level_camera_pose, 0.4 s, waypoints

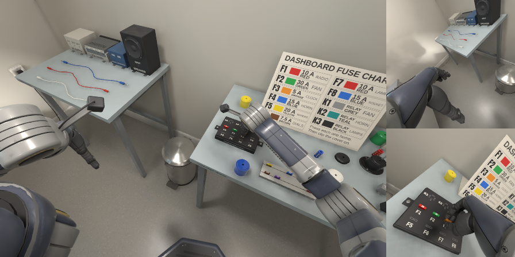R 217 580 454, -3 100 1, 50 1 87, 3, tips 15 36 124, 23 54 125, 7 55 125, -10 43 56, -22 42 51. L -285 392 246, 7 100 7, 71 0 -71, 96, tips 15 12 123, 21 -106 124, 4 -106 125, -13 -107 122, -28 -104 102. Base. Camera 625, 0 77 63, 100 0 0
R554645363497600501550501587003t500500500i500500500m500500500r500500500l500500500 L429598311507600507571500429096t500500500i500500500m500500500r500500500l500500500 B500500500

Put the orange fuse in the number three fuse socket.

R554641363500600500547500588013t500496500i500507500m500506500r500498506l500499504 L429598312
